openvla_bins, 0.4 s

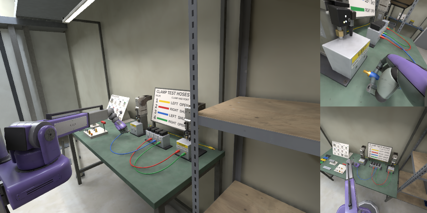R -290 230 1463, 28 83 48, 68 18 -71, 0, tips 18 35 104, 19 60 104, 7 32 69, -8 29 64, -17 31 56. Base. Camera 586, -6 -97 -24

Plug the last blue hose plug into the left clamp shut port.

137 125 135 128 128 128 0 128 128 128 128 128 128 128 128 128 128 128 128 128 128 128 128 128 128
